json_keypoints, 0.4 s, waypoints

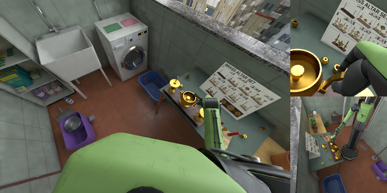R 490 -338 217, 9 9 -99, 73 -69 1, 5, tips 15 36 123, 15 67 126, 6 45 62, -10 43 55. Base. Camera 113 11 886, 47 9 -88, 18 -98 0
{"arm": {"points": [479.1, -348.8, 336.5, 480.9, -329.6, 217.4, 499.2, -346.8, 217.5], "thumb": [14.9, 35.8, 122.7], "index": [15.0, 66.6, 126.0], "middle": [6.5, 45.2, 62.1], "ring": [-9.8, 42.9, 55.5]}, "base": [0.0, 0.0, 0.000]}

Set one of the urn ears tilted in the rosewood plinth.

{"arm": {"points": [478.8, -348.3, 332.2, 475.5, -324.6, 213.2, 502.5, -350.2, 213.2], "thumb": [15.0, 24.7, 123.8], "index": [14.9, 69.2, 125.0], "middle": [6.5, 44.6, 73.5], "ring": [-9.8, 40.3, 65.1]}}
